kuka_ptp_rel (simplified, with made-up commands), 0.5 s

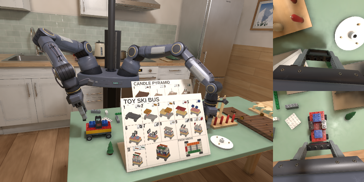R joints 14 70 39 70 -44 60 -73, 572 -58 896, -8 31 -95, 97 25 0, 63. L joints 47 65 4 44 -20 58 50, 482 622 816, 0 0 -100, 100 -5 0, 63. Torso joints 596. Base. Camera 1308 158 1298, -94 5 -34, 3 100 6

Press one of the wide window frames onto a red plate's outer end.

R: PTP_REL {A1 -0.20, A2 0.28, A3 -0.16, A4 0.11, A5 -0.12, A6 -0.38, A7 0.27}
R: GRIP(53.2)
L: PTP_REL {A1 -0.40, A2 -2.06, A3 -0.07, A4 1.16, A5 0.21, A6 0.96, A7 0.11}
L: GRIP(53.3)
